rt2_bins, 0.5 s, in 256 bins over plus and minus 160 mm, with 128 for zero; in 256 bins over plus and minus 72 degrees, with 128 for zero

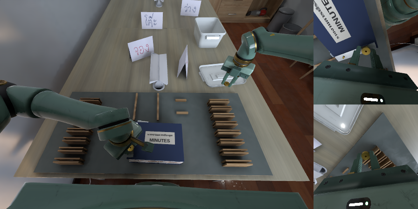R 592 -326 879, 0 0 -100, -53 -85 0, 23. L 275 104 859, 1 -1 -100, -81 59 -2, 30. Base. Head 2 56. Camera 144 2 1342, 56 2 -83, 3 -100 0

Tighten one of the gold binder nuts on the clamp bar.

0 128 128 128 128 128 128 255 128 129 128 128 129 182 186 128 128 128 128 128
